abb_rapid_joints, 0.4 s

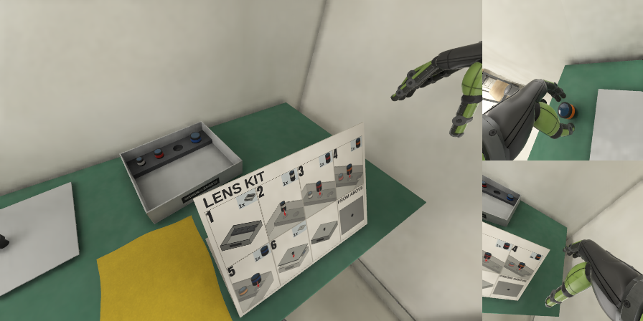R joints 91 78 -46 112 -86 96 -159, 395 -348 338, 1 1 -100, 97 25 1, 96, tips 15 -12 123, 21 106 124, 4 106 125, -13 107 122, -28 104 102. L joints -14 65 48 58 36 -68 25, 243 838 46, -1 -1 -100, -28 -96 1, 57, tips 15 -11 124, 24 -83 126, 6 -83 125, -10 -40 66, -21 -39 59. Torso joints 382. Base. Camera 100 -1 531, 68 -2 -73, -3 -100 0
T_ROB_R: MoveAbsJ [91.2,77.5,-46.4,112.2,-85.6,95.7,-158.8], vmax, fine, tool0;
T_ROB_R: g_MoveTo 96.0;
T_ROB_R: Set_thumb [15.0,-12.0,123.1];
T_ROB_R: Set_index [21.1,105.7,124.2];
T_ROB_R: Set_middle [4.0,106.2,125.3];
T_ROB_R: Set_ring [-12.5,106.7,121.6];
T_ROB_R: Set_little [-28.1,104.4,102.2];
T_ROB_L: MoveAbsJ [-14.0,64.6,47.8,58.2,36.1,-67.9,25.5], vmax, fine, tool0;
T_ROB_L: g_MoveTo 57.3;
T_ROB_L: Set_thumb [14.7,-10.7,124.4];
T_ROB_L: Set_index [23.5,-83.0,125.6];
T_ROB_L: Set_middle [6.2,-83.1,125.3];
T_ROB_L: Set_ring [-9.7,-40.4,65.8];
T_ROB_L: Set_little [-21.4,-39.2,59.4];
Set_torso [382.1];
Set_base [0.0,0.0,0.0];

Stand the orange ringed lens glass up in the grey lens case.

T_ROB_L: MoveAbsJ [-14.2,64.6,48.1,58.4,36.1,-68.0,25.4], vmax, fine, tool0;
T_ROB_L: g_MoveTo 35.3;
T_ROB_L: Set_thumb [14.7,-23.7,124.4];
T_ROB_L: Set_index [23.5,-71.0,125.6];
T_ROB_L: Set_middle [6.2,-71.1,125.3];
T_ROB_L: Set_ring [-9.8,-40.3,65.4];
T_ROB_L: Set_little [-21.3,-39.3,59.4];
Set_base [0.1,-0.1,0.0];
